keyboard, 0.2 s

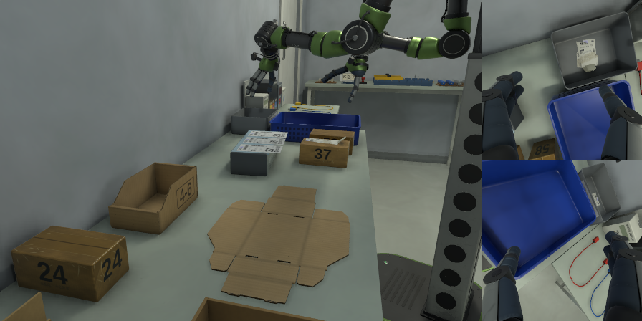R 408 188 1571, -62 78 1, -61 -50 62, 126, tips 0 -75 145, 12 74 147, -12 74 147. L 78 183 1496, -27 94 21, 61 0 79, 118, tips 0 68 146, 12 -67 146, -12 -68 146. Base. Camera 374, 0 30 95, 100 1 0

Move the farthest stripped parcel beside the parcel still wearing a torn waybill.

R> d1 w1 L> d1 w1 x1 B -2 10 0.3
